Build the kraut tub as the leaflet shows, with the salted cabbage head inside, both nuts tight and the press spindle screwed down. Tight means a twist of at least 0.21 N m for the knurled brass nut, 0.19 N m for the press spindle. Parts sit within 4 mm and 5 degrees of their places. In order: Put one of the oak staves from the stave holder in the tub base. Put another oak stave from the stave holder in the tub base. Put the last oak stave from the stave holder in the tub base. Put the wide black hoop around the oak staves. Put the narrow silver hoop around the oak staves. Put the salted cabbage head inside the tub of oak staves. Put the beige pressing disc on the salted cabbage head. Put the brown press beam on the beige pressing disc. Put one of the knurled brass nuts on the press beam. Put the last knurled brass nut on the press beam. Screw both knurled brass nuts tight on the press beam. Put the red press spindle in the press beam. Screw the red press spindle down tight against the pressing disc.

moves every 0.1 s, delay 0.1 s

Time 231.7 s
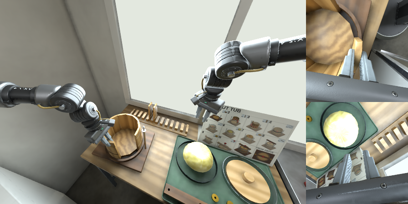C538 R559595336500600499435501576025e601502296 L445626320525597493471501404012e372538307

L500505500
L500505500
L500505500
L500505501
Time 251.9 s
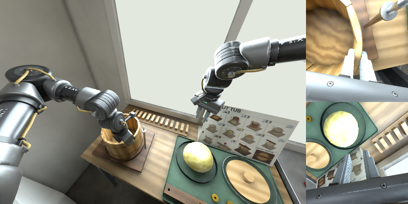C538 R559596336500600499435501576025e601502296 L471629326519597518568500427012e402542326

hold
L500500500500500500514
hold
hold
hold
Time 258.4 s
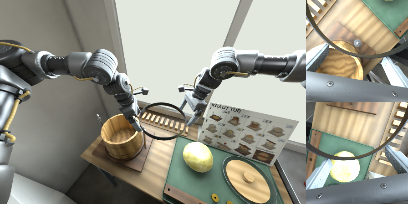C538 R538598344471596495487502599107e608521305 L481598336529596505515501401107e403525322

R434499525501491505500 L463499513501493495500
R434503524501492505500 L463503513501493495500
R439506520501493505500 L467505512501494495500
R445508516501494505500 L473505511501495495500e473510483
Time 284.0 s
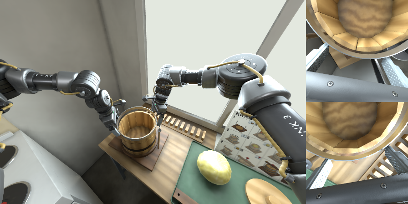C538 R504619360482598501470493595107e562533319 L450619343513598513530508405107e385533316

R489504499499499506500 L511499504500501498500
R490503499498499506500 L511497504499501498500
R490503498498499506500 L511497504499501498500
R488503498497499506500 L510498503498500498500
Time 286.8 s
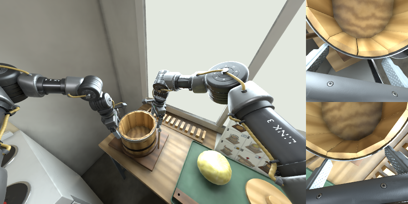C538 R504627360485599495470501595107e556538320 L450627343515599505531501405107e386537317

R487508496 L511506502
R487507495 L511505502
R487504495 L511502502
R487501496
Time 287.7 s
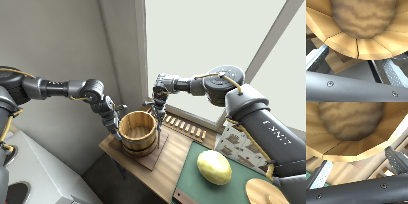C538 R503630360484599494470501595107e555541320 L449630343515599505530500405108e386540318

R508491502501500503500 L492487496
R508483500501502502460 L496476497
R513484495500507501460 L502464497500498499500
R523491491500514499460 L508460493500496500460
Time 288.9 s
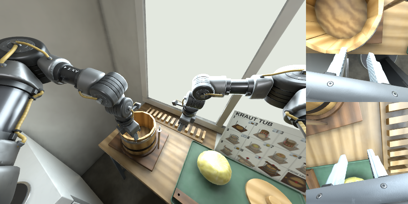C538 R544625345490599508554499584042e600538313 L478614323508599510576500434042e413523325

R554502477497534498500e537492478 L560507493497473501500
R553502477497534498500e535490476 L560507497497473501500
R550501477497534498500e535496475 L558507500497474501500
R548501477497533498500e534500475 L557507502497475500500e561501489
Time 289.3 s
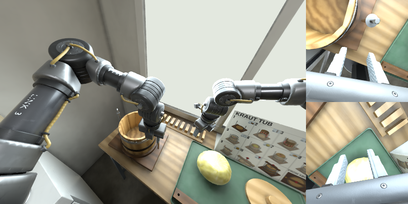C538 R567626335496600508588500548042e617536304 L504617320502600507595500469042e444525328

R542502481497528499500e526495477 L552507504498478500500e552499487
R535501485497522499500e520493480 L544505505499481500500e542504489
R523500490498515499500e514496486 L530503505499487499500
R512500494499509500500e509499491 L516501504499492499500
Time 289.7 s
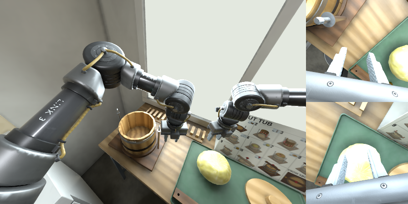C538 R583627327500600504599500511042e629535294 L524620322499600504600501500042e466526324

R504500497499504500500 L506501502
hold
R500500500
hold
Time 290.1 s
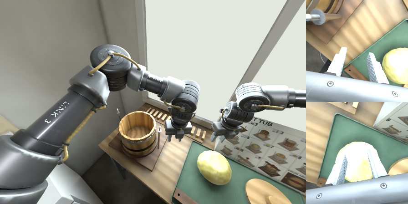C538 R586627326500600504600500506042e632535291 L528621323500600504600500504042e471528322

B500500499
B500500490
B500500473
R501500499 B500500456
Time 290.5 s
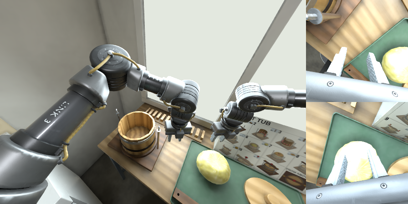C538 R586627326500600503600499506042e631535293 L528620323500600504600500504042e470528322

R503500498501501500500 L503499499 B500500443
B500500438
B500500441
B500500451
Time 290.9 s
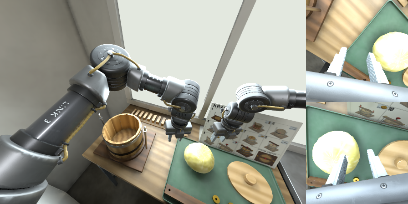C538 R586627326500600504600499505042e630535294 L528620323500600504600500504042e468528322

B500500466
B500500486
R498500502 L497500501
hold
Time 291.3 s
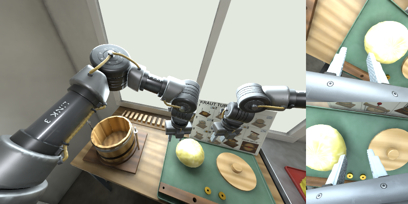C538 R586627326500600504600500505042e632535291 L528620323500600504600500504042e471528323

L499500500
hold
L501500499
R500500499
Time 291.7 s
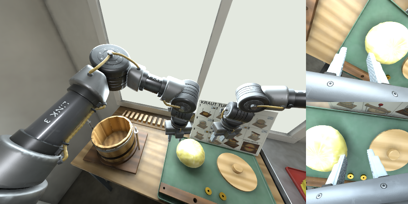C538 R586627326500600504600499505042e632535292 L528620323500600504600500504042e471528322

hold
hold
hold
hold
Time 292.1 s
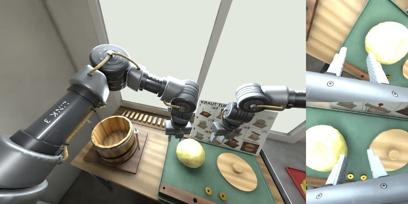C538 R586627326501600504600499505042e632535291 L528620323500600504600500504042e471528322

R500506499499500500500 L500505500
R499513499498500500500 L499512500499500500500
R499516499497500500500 L499522500498500500500
R499515499497500500500 L498528500498499500500
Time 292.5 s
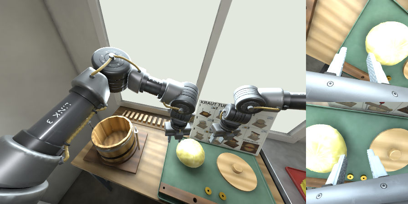C538 R586630326500600502600499505042e631536293 L527624323500600503600500504042e471530323

R499510499 L498525500498499500500
L500516500
L500508499
hold
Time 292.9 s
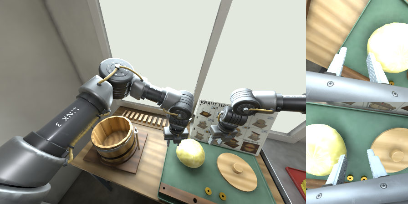C538 R585634326500600500600500505042e630539294 L527633323500600500600500505042e472537325

hold
hold
R500506499 L500505500
R499512498500500501500 L500512499499500500500
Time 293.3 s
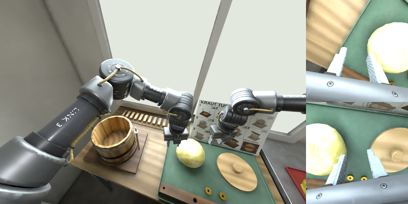C538 R585634326500600500600500505042e630539294 L527633323500600501600500505042e472538325

R499519498 L500522499
R499525498 L500530500
R500531498 L500533500
R499533500 L500531499
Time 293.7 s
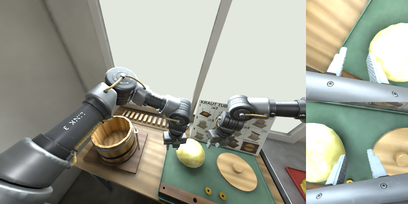C538 R585643325500600500600500505042e630544295 L527644322500600500600500505042e473544325

R499527500e495515506 L500524499
R499518500 L500517499
R500509499 L500509499
R499503499
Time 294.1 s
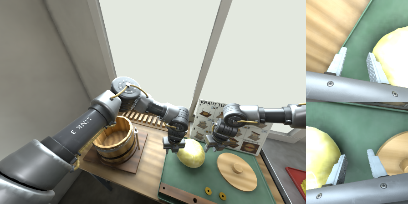C538 R585654325500600500600500505042e629551297 L527653322500600499600500505042e475552325

R495499500 L505499500
R490499500 L510499500
R488499500 L512500501
R487499499 L512500501
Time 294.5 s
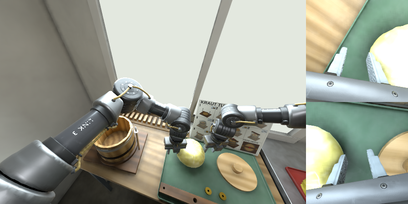C538 R583654325500600500600500504040e628552299 L529653322499600500600501505040e476553325

R487500500 L513500500
R488500500 L512500500500500497500
hold
hold
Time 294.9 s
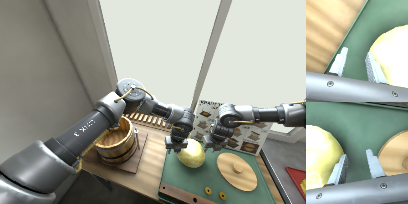C538 R583653325503600500600497504038e626552300 L530653323497600499600504505037e479553324

R488496500 L512497500
R487491501 L512491500
R485481503 L510481500e496483501
R481471504500498505500 L507471501e492476502
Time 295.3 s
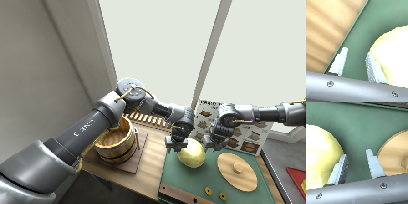C538 R583652324504600500600496504038e625551300 L529652322495600499600505505038e479552323

R474464508500497505500 L499465504501498495500e482474506
R468463514500496505500 L493463507501496494500
R465464519500495505500 L490464511500495494500
R464465520500495505500 L489465513500495494500
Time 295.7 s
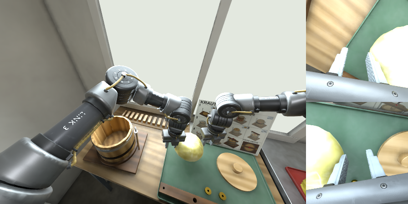C538 R577639329504600499600496508038e621543302 L524639325495600500600505508038e474543325

R464465519501495506500 L489464512500496495500
R464464518501495506500 L489462510501496495500
R464463517501495505500 L489462511501496494500
R464464518500495505500 L489463512501495494500
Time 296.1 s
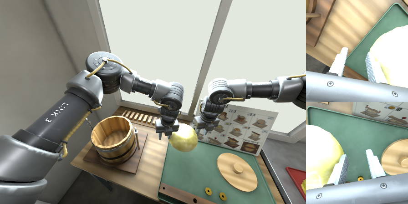C538 R567626337504600500599496514038e612535306 L514626330495600499599505514038e463533326

R463464519500495506500e475474504 L488464513501495495500
R464465519500495506500e472469502 L488465513501496495500
R464464518500494505500e470472502 L488464513501496494500
R464464517500494505500e471478502 L488463512501496494500e473472493
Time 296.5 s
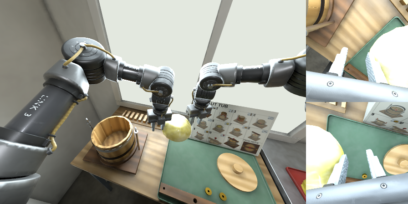C538 R557613345504600500598496519038e601524308 L505613335495600498598505520038e452524326

R463464516500495505500 L488463512501496495500e477468488
R463464517500495505500 L489462513502495495500e478471488
R464465516500494505500e466478498 L489463513502495495500
R464465515500494505500e465478496 L489463514502496495500
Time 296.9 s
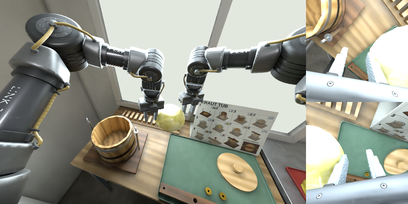C538 R547600354504600500597496525038e587515310 L496600340495600498596505527037e444513322

R466468513500495505500e469484496 L491467512502497495500e482480489
R470472510500496505500 L494472510502497494500e486479487
R476480505499496505500 L500479508502498495500
R481486501 L504484506
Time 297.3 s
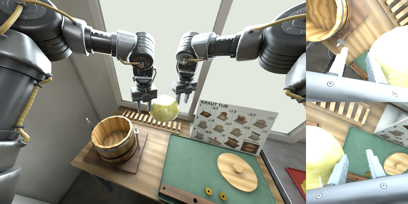C538 R539589361504600501595496530038e573508308 L488589344496600498595505531038e438504318

hold
hold
hold
hold
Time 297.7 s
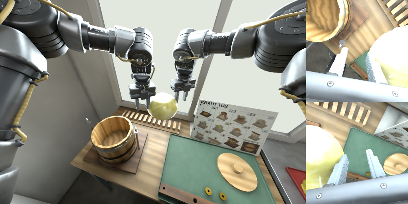C538 R538588362504600501595496531038e569508308 L487587345495600497595505532038e437502316

hold
B500500501
B500500504
B500500507
B500500510
R487495495499498505500 B500500512
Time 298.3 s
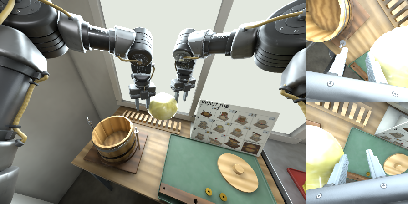C538 R538588362504600501595496531038e569508308 L487587345495600498595505532038e437502316

B500500514
B500500515
B500500516
B500500516
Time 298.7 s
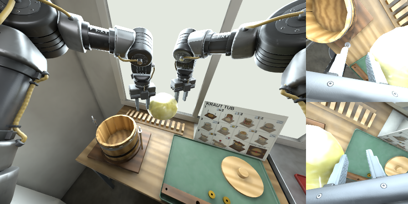C538 R538588361504600501595496531038e569508308 L487588345495600498595505532038e437502316

B500500517
B500500517
B500500517
B500500515
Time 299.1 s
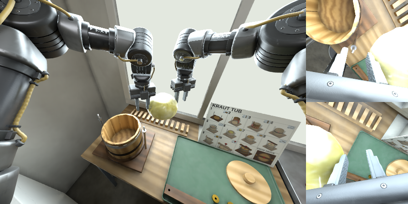C538 R538588361504600501595496531038e569507308 L487588345495600498595505532038e437502316

B500500513
B500500511
B500500509
B500500507
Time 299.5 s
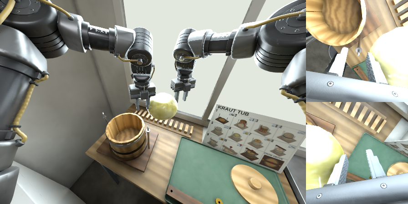C538 R538588362504600501595496531038e569507308 L487588345495600498595505532038e437502316

B500500504
hold
B500500502
B500500504
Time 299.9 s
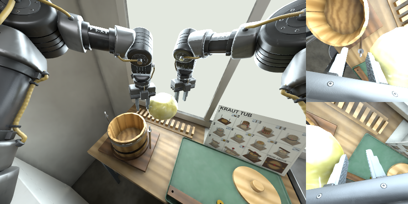C538 R538588362504600501595496531038e569507308 L487588345495600498595505532038e437502316

B500500507
B500500510
B500500512
B500500514
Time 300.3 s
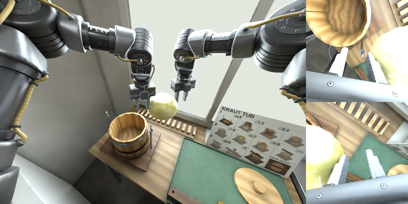C538 R538588362504600501595496531038e569507308 L487588345495600498595505532038e437502316

B500500515
B500500516
B500500517
B500500517
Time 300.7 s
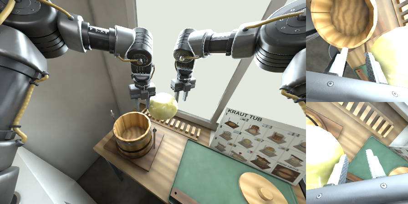C538 R538588362504600501595496531038e569507308 L487588345495600498595505532038e437502316

B500500517
B500500516
B500500515
B500500513
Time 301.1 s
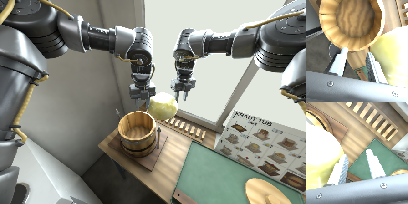C538 R538588362504600501595496531038e569507308 L487588345495600498595505532038e437502316

B500500511
B500500508
B500500506
hold
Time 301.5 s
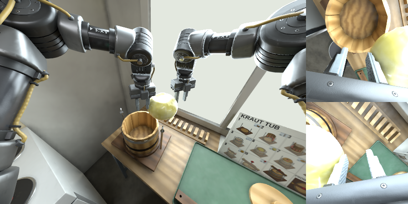C538 R538588362504600501595496531038e569507308 L487588345495600498595505532038e437502316

B500500502
B500500503
B500500505
B500500508
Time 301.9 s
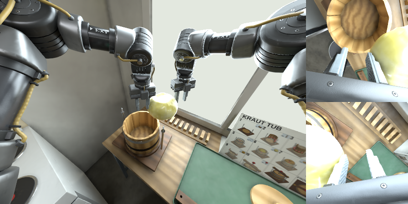C538 R538588362504600501595496531038e569507308 L487588345495600498595505532038e437502316

B500500510
B500500513
B500500514
B500500516
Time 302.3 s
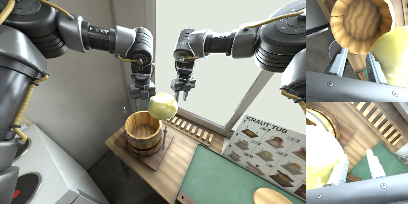C538 R538588362504600501595496531038e569507308 L487588345495600498595505532038e437502316

B500500516
B500500517
B500500517
B500500517
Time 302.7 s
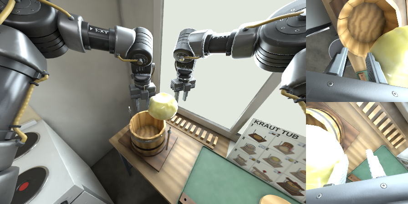C538 R538588362504600501595496531038e569507308 L487588345495600498595505532038e437502316

B500500515
B500500514
B500500512
B500500510
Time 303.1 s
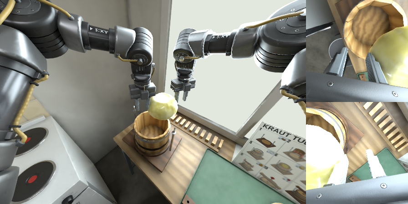C538 R538588362504600501595496531038e569507308 L487588345495600498595505532038e437502316

B500500507
B500500505
hold
B500500503
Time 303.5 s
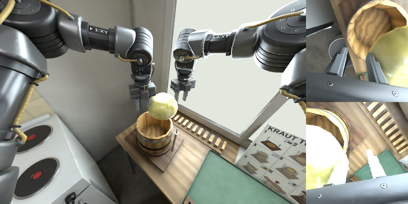C538 R538588362504600501595496531038e569507308 L487588345495600498595505532038e437502316

B500500506
B500500510
B500500513
B500500515
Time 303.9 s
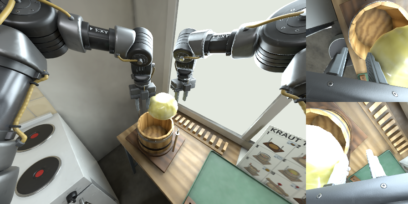C538 R538588362504600501595496531038e569507308 L487588345495600498595505532038e437502316

B500500515
B500500512
B500500508
B500500504
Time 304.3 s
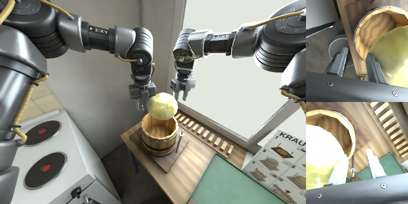C538 R538588361504600501595496531038e569507308 L487588345495600498595505532038e437502316

hold
hold
R488500495 L510498501
R487505495 L510504501
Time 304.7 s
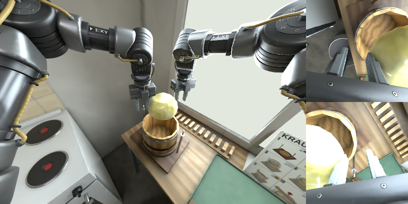C538 R538588362504600501595496531038e569507308 L487588345495600498595505532038e437502316

R487515495 L510514501
R487524495 L510522502
R488532494 L510530502502500494500
R488537495 L510535501
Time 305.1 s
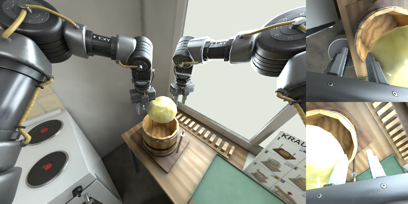C538 R538595362504600501595496531038e571512310 L487595345495600498595505532038e437507319

R487539495 L510538500
R487539495 L509537500
R488538495 L509537501502499495500e499525511
R488539495 L510538500
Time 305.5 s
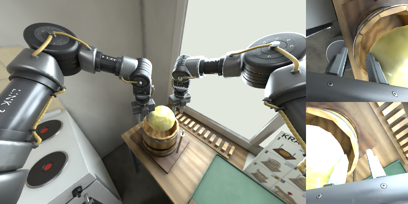C538 R537613361504600501595496531038e573522315 L487613345496600498595505532038e436518325

R488539495499498505500 L511538500
R488539495 L510537500
R488534495 L510532501
R487529495 L510527501
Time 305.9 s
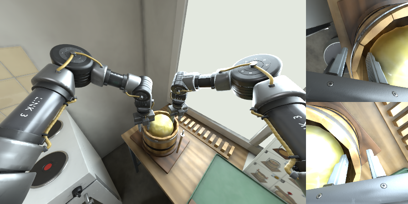C538 R537631361504600501595496532038e573534319 L486631344495600498594505532038e438530330

R488519495 L511517501
R488510494 L511508501
R488502495 L511500502
hold
